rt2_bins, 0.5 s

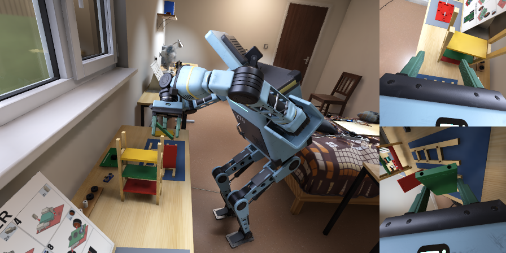R 533 -131 97, 18 68 -71, -18 -69 -70, 59. L 603 180 240, 22 67 -71, 95 -31 0, 76. Base. Camera 749 785 581, -33 -84 -44, -94 32 10

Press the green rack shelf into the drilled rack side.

0 119 154 134 111 76 182 142 128 128 128 128 128 128 80 128 128 128
